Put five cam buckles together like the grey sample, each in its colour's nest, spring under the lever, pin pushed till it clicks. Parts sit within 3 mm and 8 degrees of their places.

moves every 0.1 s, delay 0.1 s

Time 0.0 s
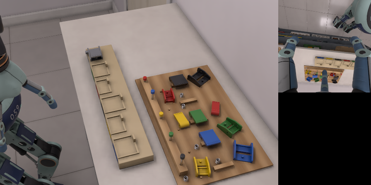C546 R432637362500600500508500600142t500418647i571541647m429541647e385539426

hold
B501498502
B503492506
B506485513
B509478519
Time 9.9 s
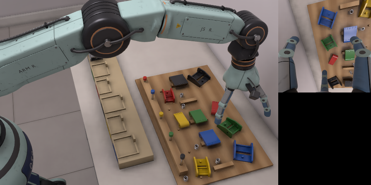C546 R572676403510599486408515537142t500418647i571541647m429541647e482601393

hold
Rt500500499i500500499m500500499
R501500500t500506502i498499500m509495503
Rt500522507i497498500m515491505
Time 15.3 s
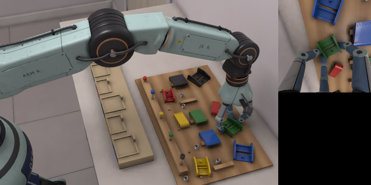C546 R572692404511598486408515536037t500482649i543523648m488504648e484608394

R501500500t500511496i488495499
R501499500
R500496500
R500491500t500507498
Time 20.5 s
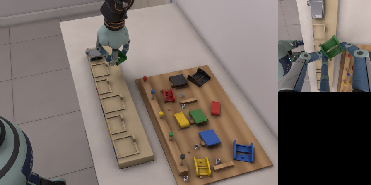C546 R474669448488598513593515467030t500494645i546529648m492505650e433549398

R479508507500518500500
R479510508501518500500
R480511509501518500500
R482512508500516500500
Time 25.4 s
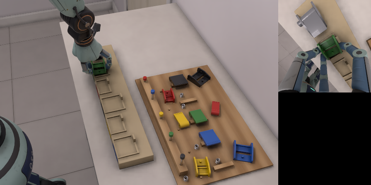C546 R460686455504598521567512427036t500482650i543526648m491501650e431551405

hold
Rt500508497
Rt500511496
Rt500514495
R500500500t500515494i488493499
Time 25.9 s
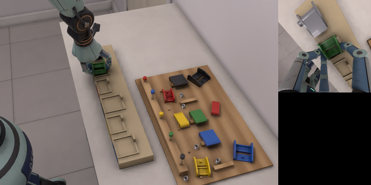C546 R459687456505598521568512427032t500489647i544527648m491502650e431551406

Rt500514493i488491499m503503499
R501499500t500511494i487489499m502502500
hold
hold
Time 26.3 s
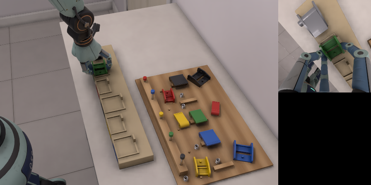C546 R459686456504598521567512427031t500494646i546530648m492504650e431551405

hold
Rt500492499i501500500m494504501
Rm494504500
Rt500492498i501499499m494504500
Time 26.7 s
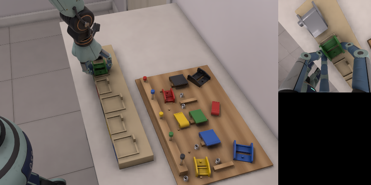C546 R459686456504598521567512427035t500490645i546529648m490505651e431551405

Rt500492498m494504500
Rt500488501
Rt500494503m498502499
Rt500499503i501500500m498502499
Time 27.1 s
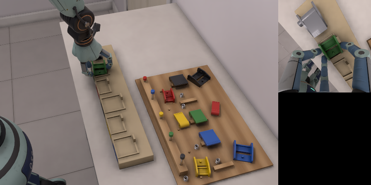C546 R460686456504598521567512427048t500478644i547529647m483509651e431551405

Rm497502499
Rm498502498
Rt500501500i501500499m499501498
Rm501500498
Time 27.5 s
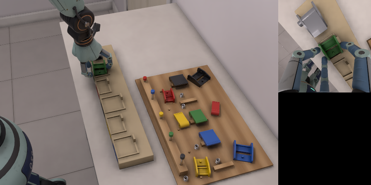C546 R460686456504598521567512427049t500479647i547528647m481511648e431551405

hold
Rm500500499
R500500500498499501500
R500500500496499501500
R500500501494499502500
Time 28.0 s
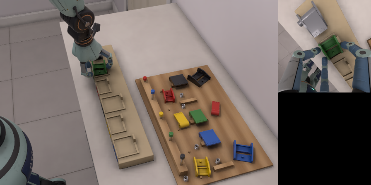C546 R460686455503598519568511428049t500479647i548529646m482510647e431551406

R501499501493499502500
R501499501492498502500
R501500500491498502500
R502500500492499501500
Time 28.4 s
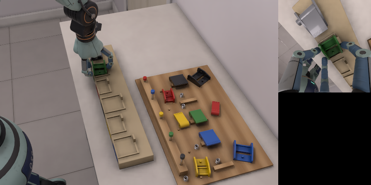C546 R460686455500600508569505428049t500479647i548529646m482511647e432553409

R502499500494498501500
R502499500496497501500
R502500500
R502500501500498500500
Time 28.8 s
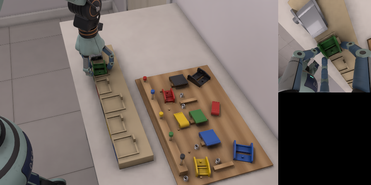C546 R461686455499600500571501430049t500479647i548529646m482510647e433554411

R502501501500497500500
Rm501500500
R501502500500499500500m502500500
Rm503501499
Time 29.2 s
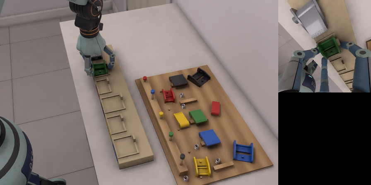C546 R461686455499600499573501432050t500479647i548529646m481510647e433554411

R501502500m504501499
Rm505501499
Rm505502499
hold
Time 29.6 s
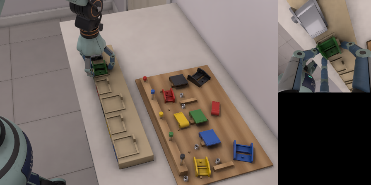C546 R461687455499600499573501432049t500479647i548529646m482510647e433555412

Rm506503499
hold
hold
Rm506504499
R502501500500499500500
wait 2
Rm506505498
R501500501m506506498
R500499500
R500499499500500501500
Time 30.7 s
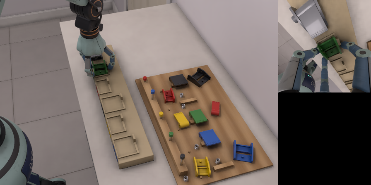C546 R461687455498600499574501432049t500479647i548529646m482511646e433555412

R501498499500500503500m506505499
R501497499500501505500m502501500
R501497500500501505500m500498501
R501498500500500504500m498495501
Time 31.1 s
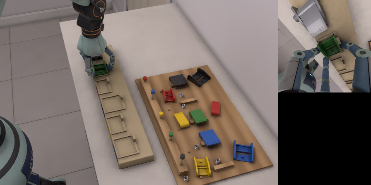C546 R461686455492600499573505432049t500479647i548529646m484513647e435555411

R501499500500500502500m497492501
Rm497495500
Rm500500499
Rm501503499
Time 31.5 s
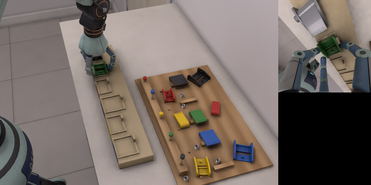C546 R461685455491600499573506432049t500479647i548529646m481507647e435555411

Rt500505500i496497500m506501500
hold
Rt500504500
Rt500504500
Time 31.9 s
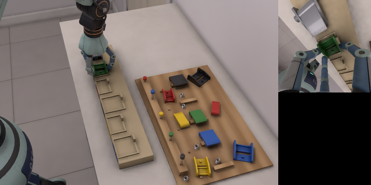C546 R461685455491600499573506432041t500484647i545526646m486508647e435555411

Rt500505499i498498500
R500500500t500505499i497497501m501499499
Rt500504498i495497501m502499499
Ri494496501m501500500
Rt500502498i493495500
Rt500501498i493495499
hold
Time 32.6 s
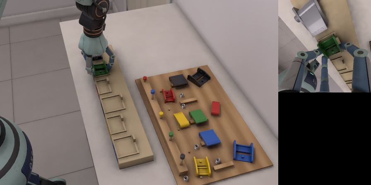C546 R461685455491600499573506432038t500485646i544526647m486508647e435555411

hold
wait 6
R500500500500500499500
hold
R499500500501501497500
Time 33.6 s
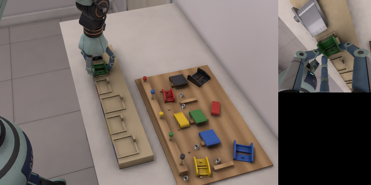C546 R461685455492600499573506432039t500484646i544525647m486507647e435555411

R499499500502501496500
R499499500502501495500
R500499500501501496500
R500500500501500497500
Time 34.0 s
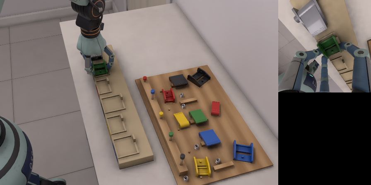C546 R461685455497600501572503431039t500484646i544525647m486507647e433553410

R500500500501500497500
hold
hold
hold
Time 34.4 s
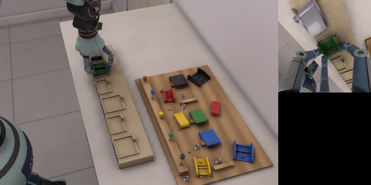C546 R461685455501600502572501431039t500484646i544525647m486507647e432553409

R500501500
hold
R500502500
R500502500
R500502500
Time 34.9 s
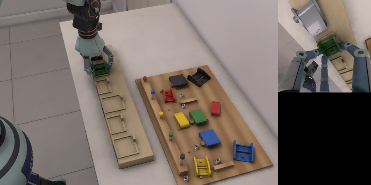C546 R461686455501600502572501431039t500484646i544525647m486507647e432553410

R500502500
hold
R500501500t500500502i500500499
Rm500502500
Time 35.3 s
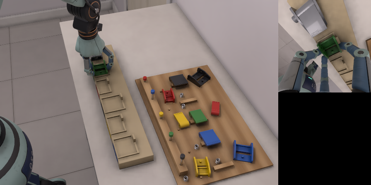C546 R461686455501600502572501431038t500484646i544525647m487507647e432553410

Rt500501503i499500500
Rt500493501i503502500m494505499
Rt500489500i506504500
Rt500493498i507504500m493503500
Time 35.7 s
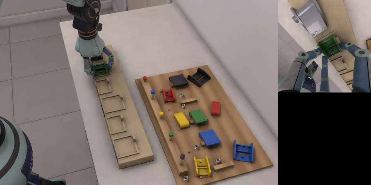C546 R461686455501600503572501431045t500482648i546527646m484510646e433554410

Rt500496498i502501500m498500500
Rt500501499i499499500m500499501
Rt500502500
Rt500503500i498499500m501499500
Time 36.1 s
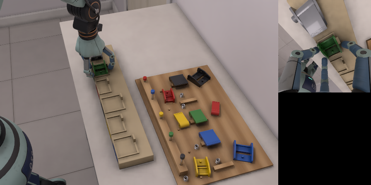C546 R461687455501600502572501431052t500477646i550529646m481511647e433554410

hold
Rm501500500
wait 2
R500498500
R500495500
R502491498500501500500
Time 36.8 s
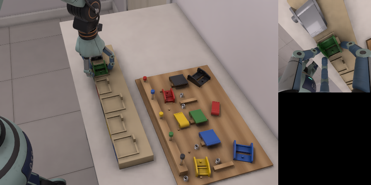C546 R461685455501600502572501431050t500479646i549528646m482511647e432553410

R504486496
R510481491500503500500
R517479485500505500500
R524480477499507500500
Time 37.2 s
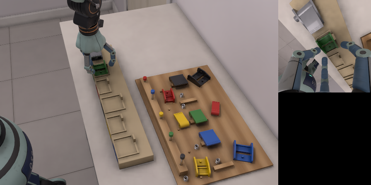C546 R464679452501600503570501428050t500479646i549528646m482511647e430550404

R529483472499508500500
R533488470499508500500
R534494469499509500500
R534498468499510500500
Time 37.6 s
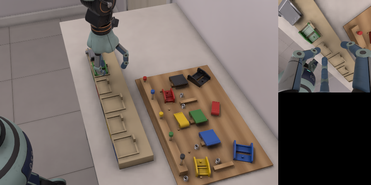C546 R477673440501600502561501420050t500479646i549528646m482511647e432548397

R534500467499510500500
R535500467499510500500
R535499468499509500500
R536500467499510500500
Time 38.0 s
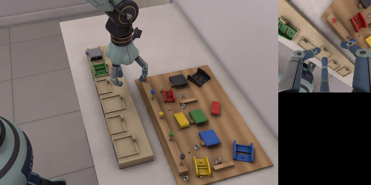C546 R494672424500600501546501411050t500479646i549528646m482511647e438550393

R535501468499510499500
R535501467499510499500
R535501467499510499500
R534501467499510500500
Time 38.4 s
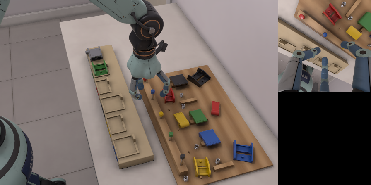C546 R508672411500600501534501406050t500479646i549528646m482511647e446554389

R534500468499509500500
R534500468499509500500
R535501467499510500500
R535504468500510499500
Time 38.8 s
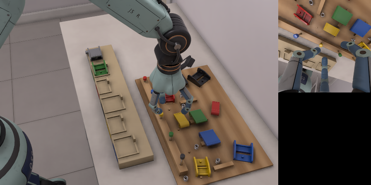C546 R525673395499600500518500402050t500479646i549528646m482511647e455560385

R534508470500509499500
R530514473499508500500
R527519476499507500500
R521520481499506499500
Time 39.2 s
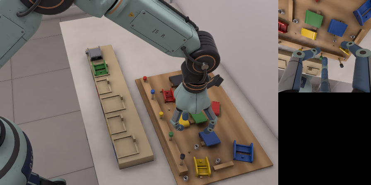C546 R537677384499600500507500400050t500479646i549528646m482511647e465570380

R513518487500504499500
R507512494500502499500
R503507498
R500503499
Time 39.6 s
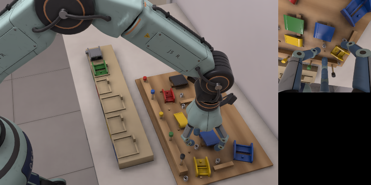C546 R542683380499600500502500400050t500479646i549528646m482511647e469574379

hold
R500500500
hold
Rt500498500i492495500m506496500
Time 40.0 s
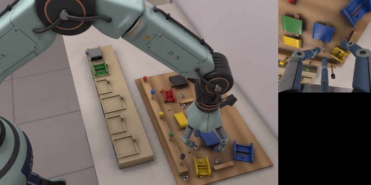C546 R542684380500600500502500400050t500479646i549528646m482511647e469574379

Ri489494501
Ri494496503
Ri494497503
Ri493496502
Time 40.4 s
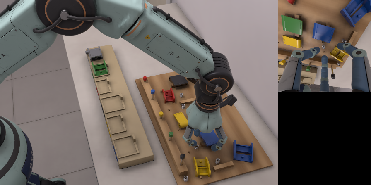C546 R542684380500600500502500400040t500477646i540523649m487507647e469574379

Ri491495501m501500500
Ri490494500
Ri490494500
Ri490494499
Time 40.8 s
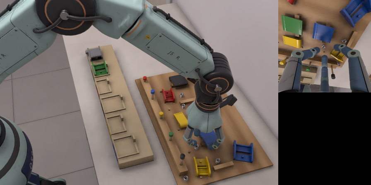C546 R542684380500600500502500400031t500477646i529517650m488507647e469574379

Ri490494499
Ri490494498
Ri490494498
Ri492495498
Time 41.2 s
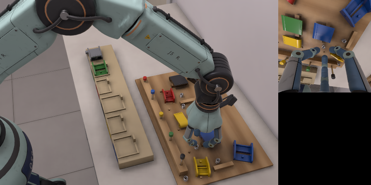C546 R542684380500600500502500400021t500477646i517510648m488507647e469574379

hold
R500501500500499500500
R501502500500498500500
R501505499500496500500
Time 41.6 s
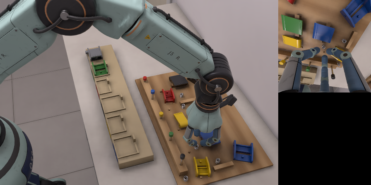C546 R542684380500600500503500400018t500477646i512507647m488507647e470575379

R501507499500495500500
R500508499500495500500
R500509500500495500500
R500510500
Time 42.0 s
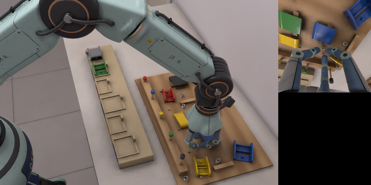C546 R542688379500600500511500401018t500477646i512507647m488507647e471576378

R501510500500498500500
R500508500
R499506500
R499504500
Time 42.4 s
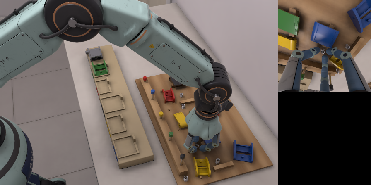C546 R542692379500600500513500401018t500477646i512507647m488507647e472578378

R500503500
hold
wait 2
R500500501
R500501502500501499500
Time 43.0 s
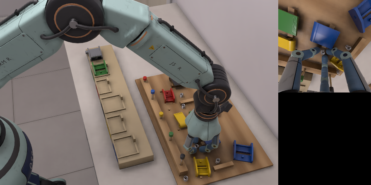C546 R542692379500600500512500401018t500477646i512507647m488507647e472579379

hold
hold
hold
Rt500508500i496498500m503498500
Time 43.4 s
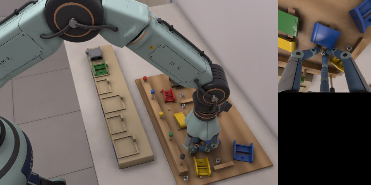C546 R542693380500600500512500401018t500477646i512507647m488507647e472578379

hold
Rt500506500
hold
Rm502499499
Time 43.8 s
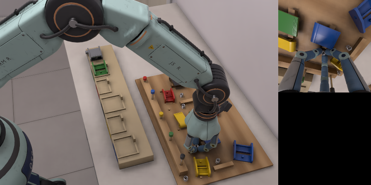C546 R543693380500600500512500401009t500484647i509505647m491506647e472578379

Rt500502500m502498499
Ri498498499m503497499
Rt500503500i498498498m504497499
Rt500503499i497498498
Ri497498498
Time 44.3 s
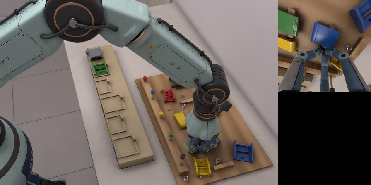C546 R542693380500600500512500401008t500484647i509505647m492505647e472578379

hold
hold
R500499500
R500498500
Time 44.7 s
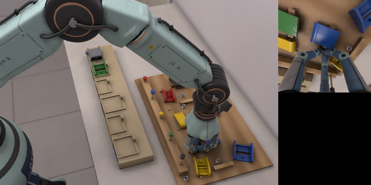C546 R542693380500600500512500401007t500485647i509505646m492505647e472578379

R500496500
R500494500
R500493499
R500493499
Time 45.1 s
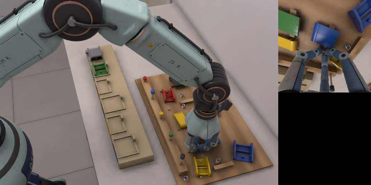C546 R543690380500600500512500401007t500485647i509505646m492505647e471577379

R500493500
R500494500
R500496500
R500497500
